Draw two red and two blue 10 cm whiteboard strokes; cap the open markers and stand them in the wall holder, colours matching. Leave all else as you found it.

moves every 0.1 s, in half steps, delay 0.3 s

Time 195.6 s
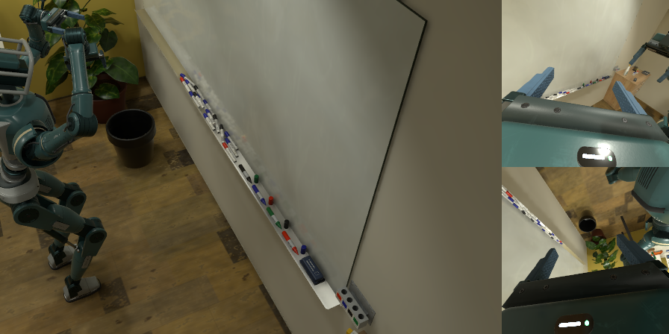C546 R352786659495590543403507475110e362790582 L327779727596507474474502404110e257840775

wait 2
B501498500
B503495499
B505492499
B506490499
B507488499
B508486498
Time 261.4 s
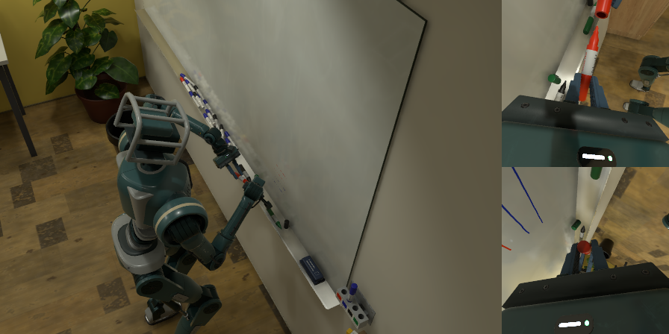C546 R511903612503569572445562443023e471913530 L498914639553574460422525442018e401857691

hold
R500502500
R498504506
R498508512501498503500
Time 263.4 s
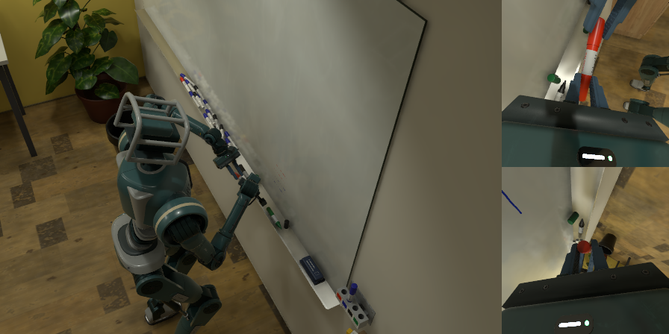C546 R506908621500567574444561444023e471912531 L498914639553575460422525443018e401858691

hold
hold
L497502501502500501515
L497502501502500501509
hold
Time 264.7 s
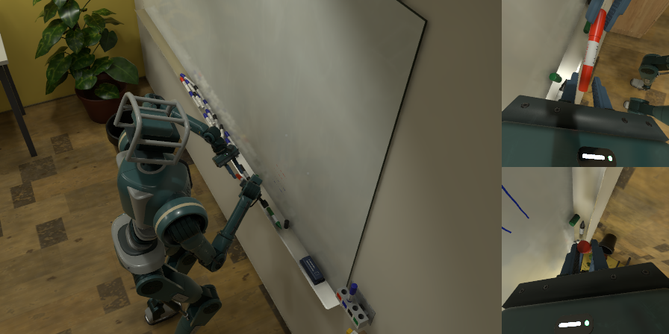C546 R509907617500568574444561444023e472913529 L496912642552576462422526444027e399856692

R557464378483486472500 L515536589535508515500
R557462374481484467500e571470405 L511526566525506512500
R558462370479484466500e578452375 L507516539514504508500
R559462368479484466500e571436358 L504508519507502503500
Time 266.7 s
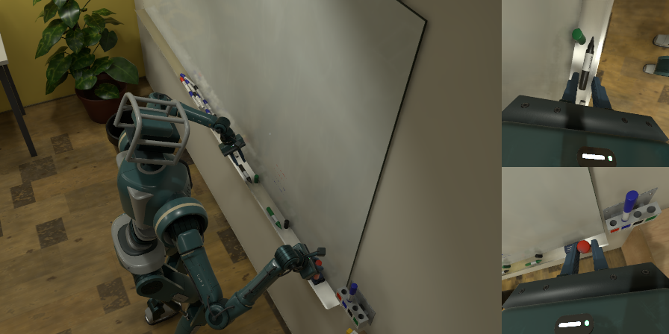C546 R569866489560571537540513409023e483879454 L499920666538591484414529459025e405855692

R561504498496498494500
R550508510499500497500
R530508511
R514508508
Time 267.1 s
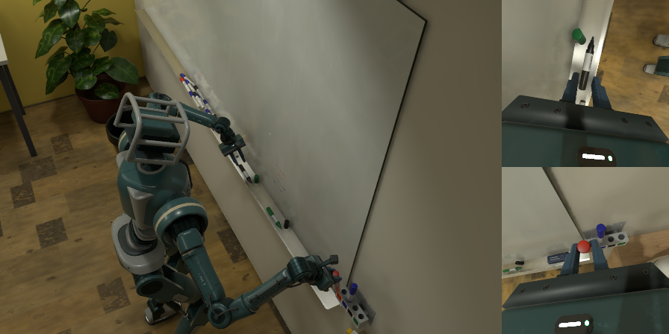C546 R582864481565568535545503411023e487873452 L499920666538591484414529459025e405855692

hold
hold
hold
R497506501501500498500 L504514501
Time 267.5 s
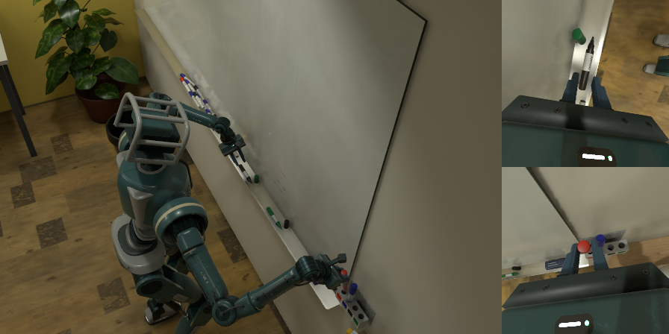C546 R586865482566567534544502410023e489871453 L499920666538591484414529459025e405855692

R497512501 L507532503500498500500
R497518503501500498500 L511550504
R497520503501500496500 L516556504
R496516500 L514552503500498500500
R493512497 L514538503
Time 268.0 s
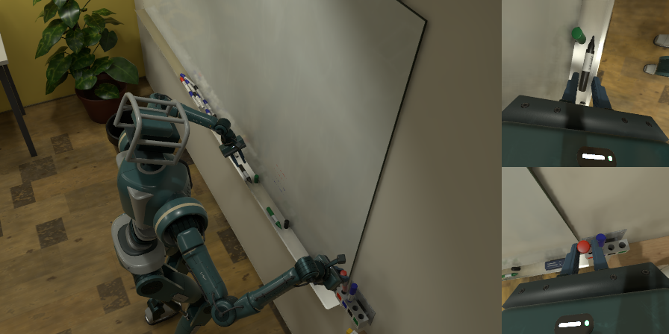C546 R586866483566566534544502410023e488874453 L500924667538591484414529458025e407858691

R494506498497500501500 L509524504
R499504502496500505500 L506516502
R506504507494500510500
R510504508493500512500 L499506502502500501476
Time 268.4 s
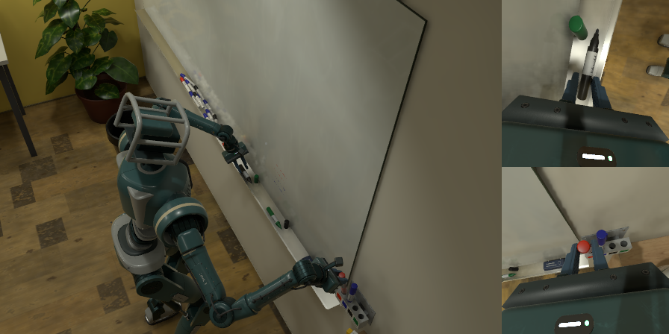C546 R584869482567565535544502410023e486877454 L504933667539591485414529457024e411862689

R512502509493500512500
R512502509493500512500 L501504503500500500500
R512502509491500512500
R510502508491500512500
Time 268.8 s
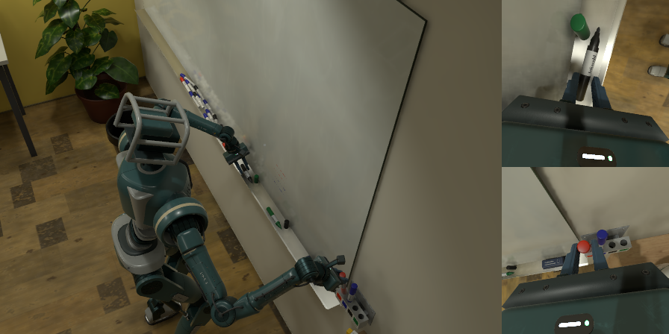C546 R586870484564570532544501410023e490871453 L504934667538591485414529458019e411862689

R512504509493500512500
R512510507495500513500
R509518505496500511500e517482506
R505524504497500507500
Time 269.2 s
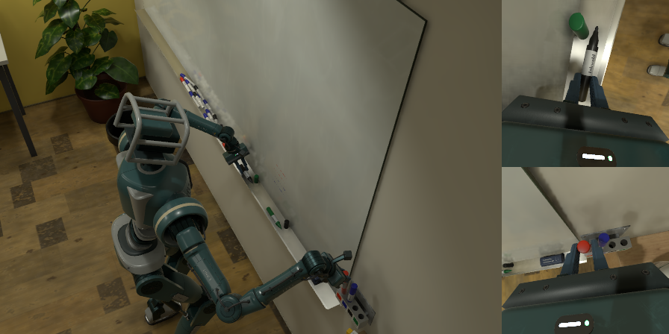C546 R588870485558577527544499410023e494863452 L504934668538591485414529457018e411862689

R503528503
R501528503
R500522500
R500514500
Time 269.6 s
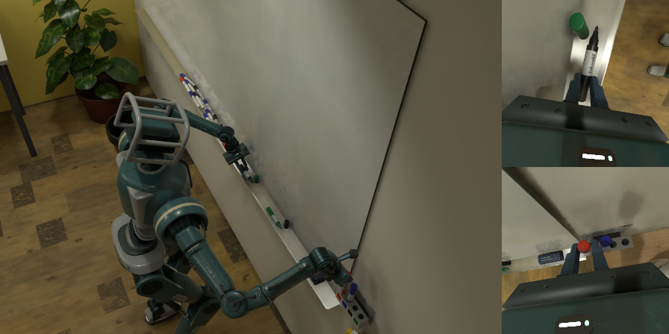C546 R590874486553581525544499410023e496862454 L504934668538591485414529457018e412862689

R500506500501500503500
hold
R499500502
hold
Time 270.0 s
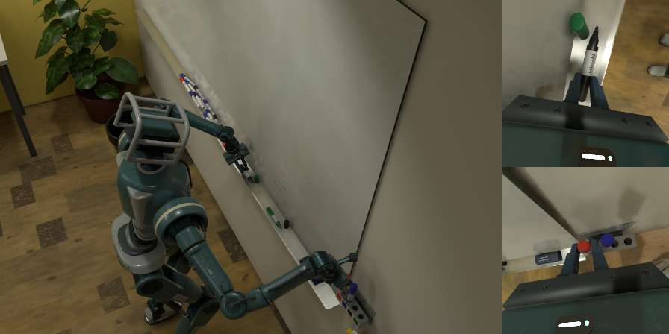C546 R591878486553581525544499410023e495863454 L504934668538591485414529457018e411862689

R499500502500500500514 L500502500
R499500502500500500504 L496488499
R497500501 L492470493
R494494498 L492450476497498497500
R491488495 L493442450490498494500
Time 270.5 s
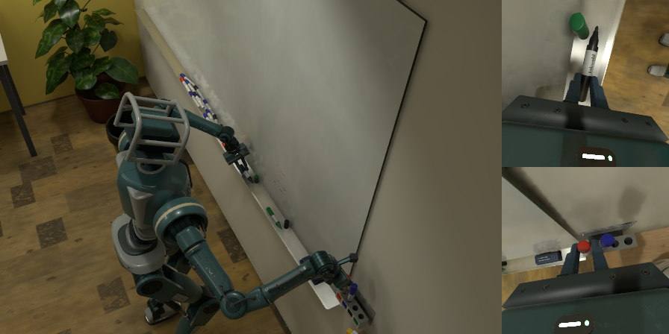C546 R591879486552582525544499410027e495863454 L504934668538591485414529458018e411861689

R482474491 L500446416482496491500e494486504
R468464490 L506454389475496488500
R445466498 L510460373471496487500
R429478511500500500504 L510464373471494487500
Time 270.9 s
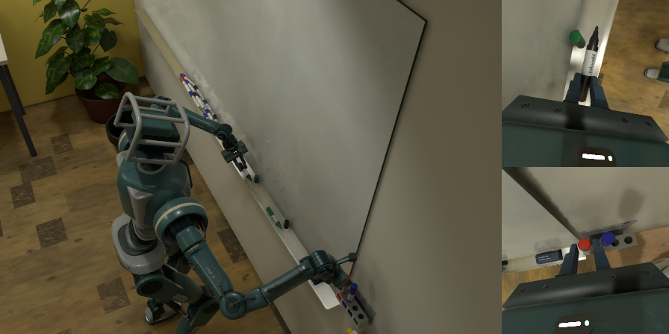C546 R589877486552582525544499410027e494862452 L502924660541589481416529455018e408858691

R429502539 L510470390475494488500
R438524566501500503500 L507478415480496490500
R446542595 L505488448488498493500
R453554613 L503492471493500497500
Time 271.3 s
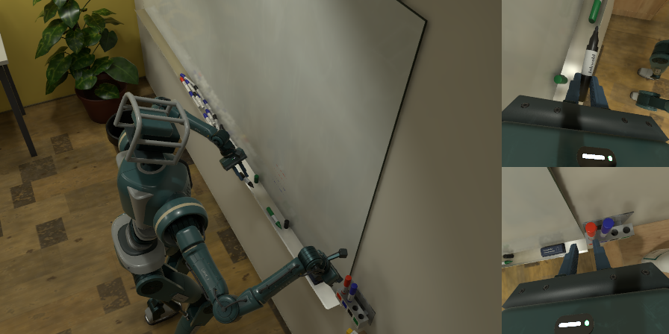C546 R577871487553581525544499410031e488866449 L504916635550580466420527446018e411862689

R458560621 L500498489
R460562622
R459562624502500501500e534538545
R458562625e538558564 L500500500
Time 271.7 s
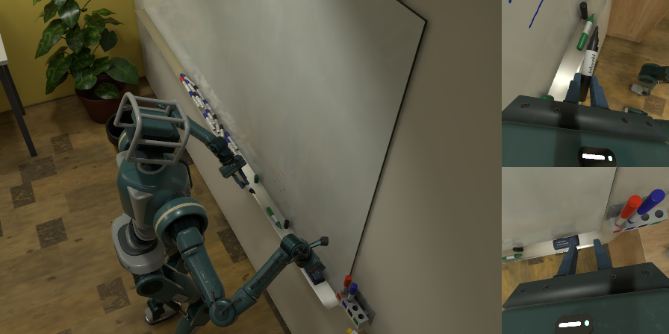C546 R566880507552582525543500410031e488870452 L505913625553575461422525443018e413864688

R458560627502498501500e536568580
R457560623501498503500
R457560623
R458560621502500501500
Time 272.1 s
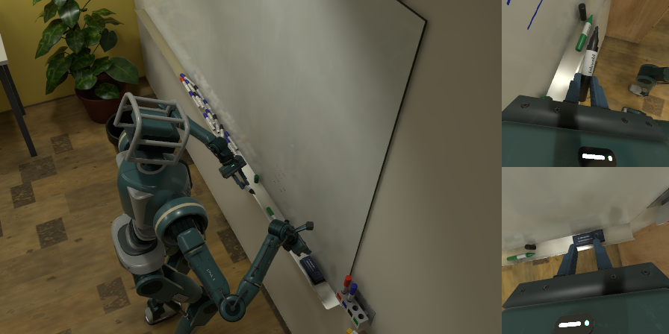C546 R558893533552582525543500410031e495881464 L505913625553575461422525443018e413864688

R458558621
R459556619
R463552608
R469544593
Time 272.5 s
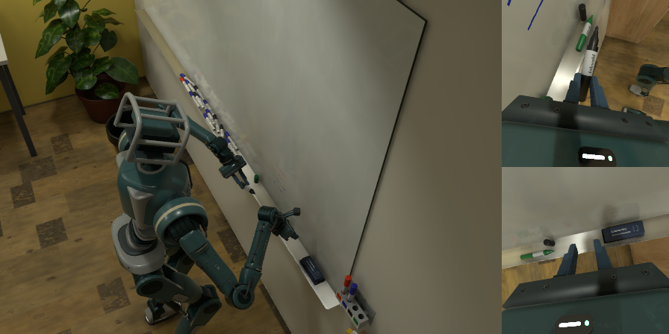C546 R549906559551582526543501410031e499894484 L505913625553575461422525443018e413864688

R477532566
R484522543
R492512521
R498504506501500503500
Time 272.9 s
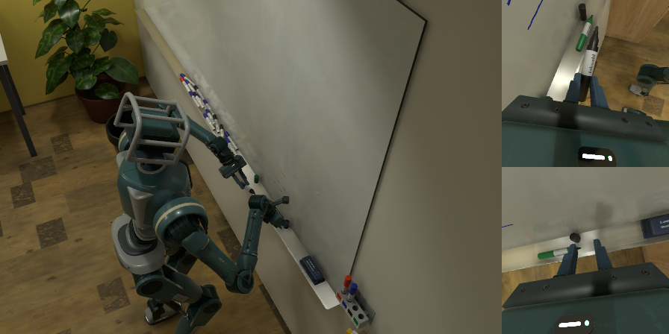C546 R542916581551582526543501410031e498901501 L505913625553575461422525443018e413864688

hold
hold
R511516498500498500500
R522532500
